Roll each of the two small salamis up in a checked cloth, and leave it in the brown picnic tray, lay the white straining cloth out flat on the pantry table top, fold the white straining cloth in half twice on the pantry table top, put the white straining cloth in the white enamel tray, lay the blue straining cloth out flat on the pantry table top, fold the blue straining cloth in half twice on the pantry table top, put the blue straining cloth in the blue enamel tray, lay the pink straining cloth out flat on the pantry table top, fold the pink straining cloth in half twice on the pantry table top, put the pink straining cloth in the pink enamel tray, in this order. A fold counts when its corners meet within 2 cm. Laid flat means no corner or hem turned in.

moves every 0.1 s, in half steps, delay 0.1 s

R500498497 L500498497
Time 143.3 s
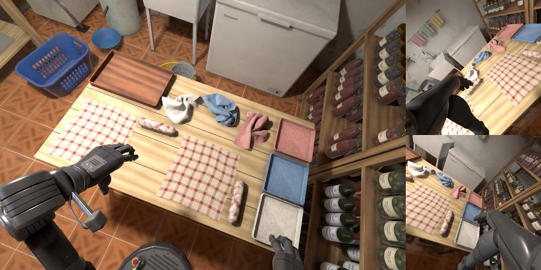C567 R549631225500600500553500585096t515488623i521606624m504606625r487607622l472604602e565640158 L456638278500600500447500415096t515512623i521394624m504394625r487393622l472396602e396651251

R500500497
hold
R501500499e507496498 L501500499e496496502
Re508492494 Le490494502
Re510490493 Le487490499
Re512492492 Le487492499
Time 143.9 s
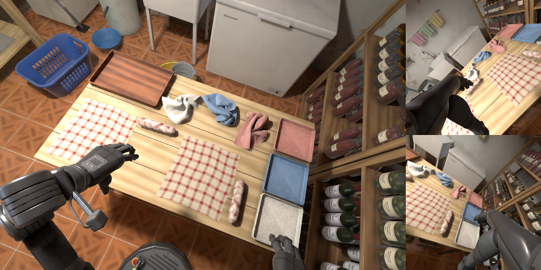C567 R549631225500600500552500585096t515488623i521606624m504606625r487607622l472604602e566639157 L456638278500600500447500415096t515512623i521394624m504394625r487393622l472396602e395650251

Re514488491 Le484488499
R501500499e514484488 L501500499e482486499
Re515482487 Le480484498
Re514482485 Le479482497
R501500499e514480485 Le479480494
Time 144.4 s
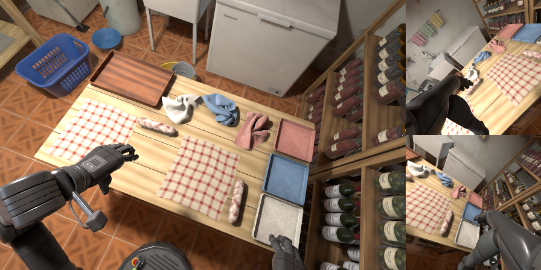C567 R549632225500600500553500585096t515488623i521606624m504606625r487607622l472604602e569635154 L456638278500600500447500415096t515512623i521394624m504394625r487393622l472396602e391647250

Re512478484 L501500499e479478494
Re513476482 Le477476492
Re512474481 Le477474492
Re512474481 Le477474492
Re511474483 Le478474491
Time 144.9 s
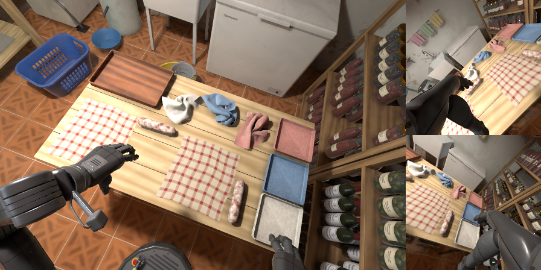C567 R549632225500600500553500585096t515488623i521606624m504606625r487607622l472604602e572629150 L456638278500600500447500415096t515512623i521394624m504394625r487393622l472396602e385641248

Re509474484 Le478474491
Re509474484 Le480474492
Re508472483 L500498497e480472489
Re506474484 Le481472491
Re505474486 Le483472492
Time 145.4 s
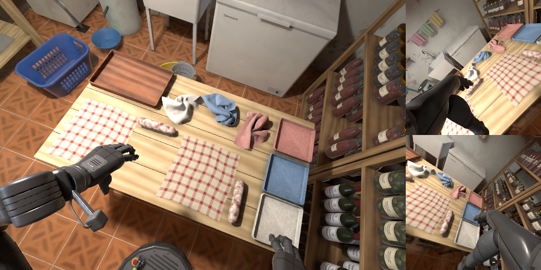C567 R549632225500600500553500585096t515488623i521606624m504606625r487607622l472604602e574621145 L456638278500600500447500415096t515512623i521394624m504394625r487393622l472396602e379634246

R500498497e507472487 Le484472491
Re505472486 Le484470491
Re505474486 Le484472491
Re505476488 Le486474492
Re505474488 L500496497e487474493
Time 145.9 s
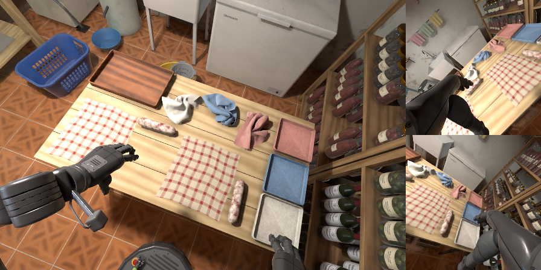C567 R549632225500600500552500585096t515488623i521606624m504606625r487607622l472604602e575614142 L456638278500600500447500415096t515512623i521394624m504394625r487393622l472396602e375627243

Re505472488 Le487472493
R500496494e505472488 Le486470492
Re504472490 Le486468492
Re505472491 L501496496e488470492
Re504472493 Le490472493
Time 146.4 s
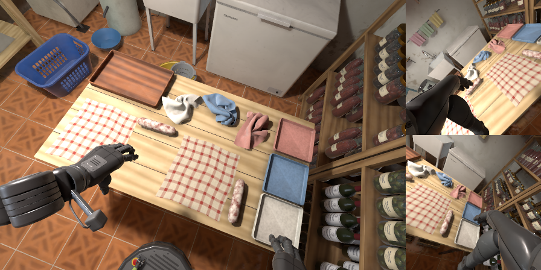C567 R549632225500600500553500585096t515488623i521606624m504606625r487607622l472604602e577607139 L456638278500600500447500415096t515512623i521394624m504394625r487393622l472396602e372619241

Re504476493 L500496497e491474495
Re504482496 Le493480496
R500496497e503484497 Le494484497
Re501486499 Le496486499
hold
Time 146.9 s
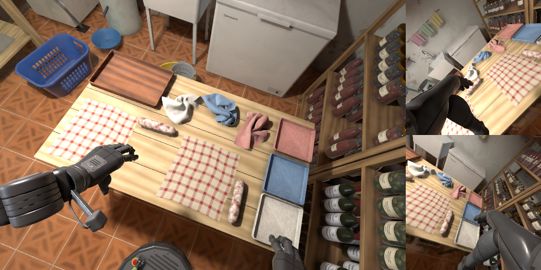C567 R549632225500600500553500585096t515488623i521606624m504606625r487607622l472604602e578602138 L456638278500600500447500415096t515512623i521394624m504394625r487393622l472396602e370613240

Re501492499 L500494497e497490497
Le499492499
R500494497
hold
hold
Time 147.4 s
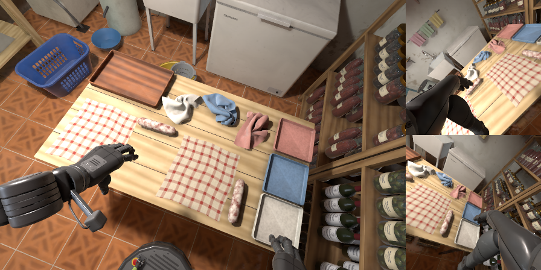C567 R549632225500600500553500585096t515488623i521606624m504606625r487607622l472604602e578600137 L456638278500600500447500415096t515512623i521394624m504394625r487393622l472396602e369611240

hold
B502500501
B509501505
L501498499 B521502512
B533503519
B543504525
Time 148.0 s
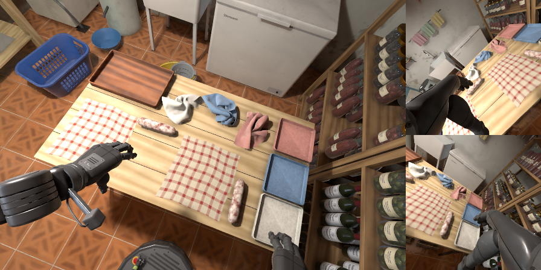C567 R549631228500600500551499586096t515488623i521606624m504606625r487607622l472604602e580600143 L455637280500600500449500414096t515512623i521394624m504394625r487393622l472396602e369611242

R506504511 B551505530
B556506532
B557506533
B555506532
B548505529
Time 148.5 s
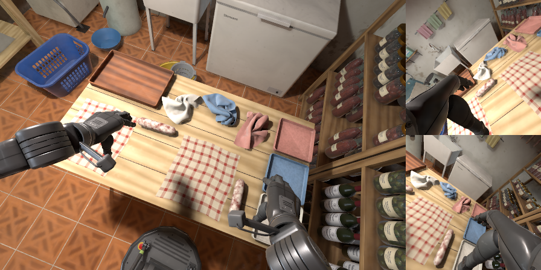C567 R551632264500600500542500591096t515488623i521606624m504606625r487607622l472604602e590600181 L452638306500600500458500409096t515512623i521394624m504394625r487393622l472396602e370611257

B541504524
B532503518
B520501511
hold
hold
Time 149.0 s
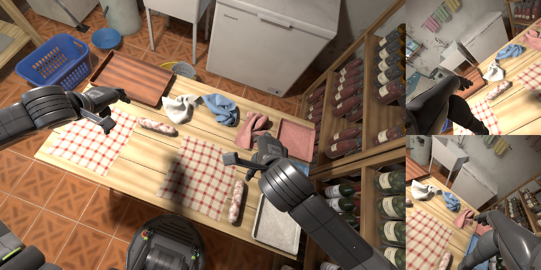C567 R549632290500600499534501594096t515488623i521606624m504606625r487607622l472604602e595600209 L447638323500600499466499406096t515512623i521394624m504394625r487393622l472396602e369611267

hold
hold
hold
hold
hold
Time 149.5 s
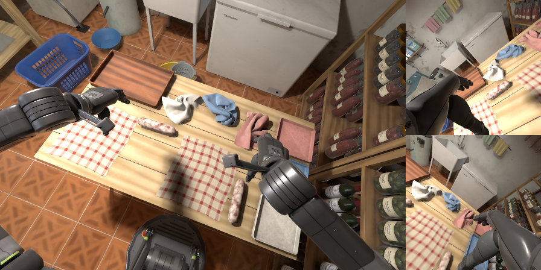C567 R549631288500600500534500594096t515488623i521606624m504606625r487607622l472604602e595600209 L447638322500600500466500406096t515512623i521394624m504394625r487393622l472396602e369611267

hold
hold
R501508490500492500500t500503501i500497501m500497500r500497500l500498501
R504520487500482500500t500508501i500492501m500491500r500491500l500494503
R506534481500472500500t500512501i500489501m500488500r500488500l500492504
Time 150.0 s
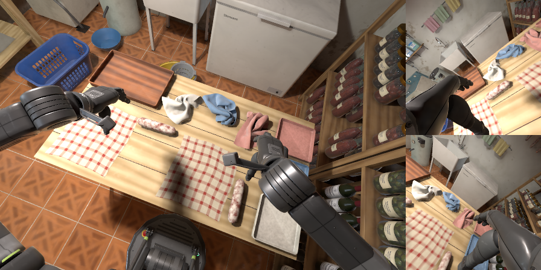C567 R549632289500600500532500595096t515488623i521605624m504606625r487606622l472604603e595600209 L447638322500600500466500406096t515512623i521394624m504394625r487393622l472396602e369611267

R505538477501466501500t500506502i500496501m500498500r500493500l500495503
R505542474501462501500t500520502i500489501m500495500r500496500l500496502
R505540474500462500500t500502500i500497500r500498500l501500500
R505542474500462500500t500513500i500494500m500494500l501498501
R503542476500462500500t501525497i500489500m500492500
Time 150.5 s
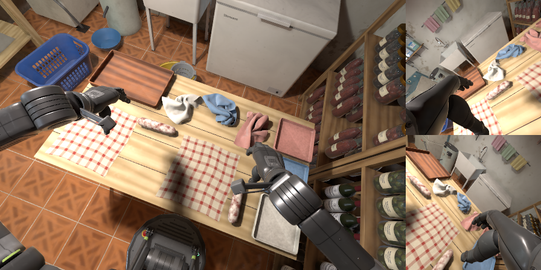C567 R550642284500600500503500600070t515508626i521590627m504595625r488595622l472596607e602610202 L447638322500600500466500406096t515512623i521394624m504394625r487393622l472396602e369611267

R503544476500464500500t500494499i500503499m500499500
R505544477500464500500i500505499m500502500e518528465
R505544477500462503500
R505542477501462501500t500492499
R505542477500462500500i500501500
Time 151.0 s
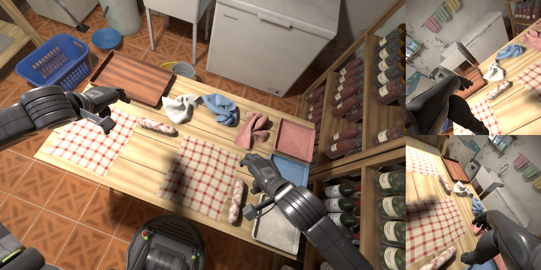C567 R551654278500600500470500596075t515503625i521592626m504593625r488594622l473595607e607618194 L447638322500600500466500406096t515512623i521394624m504394625r487393622l472396602e369611267

R505542477500464500500
R506544476500464500500
R506544476500462500500
R505542477500462500500
R505542477500462500500
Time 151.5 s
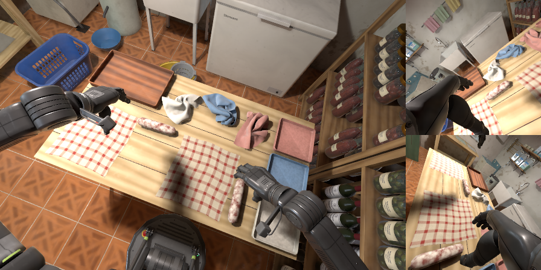C567 R552665272500600500441500581078t515500625i521593626m504593625r488594622l473595607e609626189 L447638322500600500466500406096t515512623i521394624m504394625r487393622l472396602e369611267

R503544476500462500500
R503544476500462500500
R505542477500464500500
R505542477500464500500e500512500
R503542479500462500500
